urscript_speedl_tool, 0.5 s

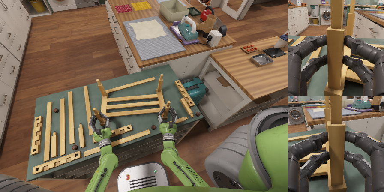R 135 685 348, 3 0 100, 100 0 -3, 18, tips 18 -16 146, 18 18 146, -18 17 146, -18 -17 146. L -262 684 307, -37 0 93, 93 0 37, 18, tips 19 17 145, 18 -17 146, -18 -17 146, -18 17 146. Base. Camera 804, 0 84 55, 100 0 0

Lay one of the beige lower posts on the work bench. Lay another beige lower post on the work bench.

speedl(in_tool([0.051, 0.000, -0.002, 0.08, 0.00, 0.00]), a=5) # right
rq_move(249) # right
set_thumb([0.000, 0.000, 0.000]) # right
set_index([0.000, 0.000, 0.000]) # right
set_middle([0.000, 0.000, 0.000]) # right
set_ring([0.000, 0.000, 0.000]) # right
speedl(in_tool([0.050, -0.001, 0.000, -0.14, 0.00, 0.00]), a=5) # left
rq_move(247) # left
set_thumb([0.000, 0.000, 0.000]) # left
set_index([0.000, 0.000, 0.000]) # left
set_middle([0.000, 0.000, 0.000]) # left
set_ring([0.000, 0.000, 0.000]) # left
set_base([0.000, 0.000, 0.000])
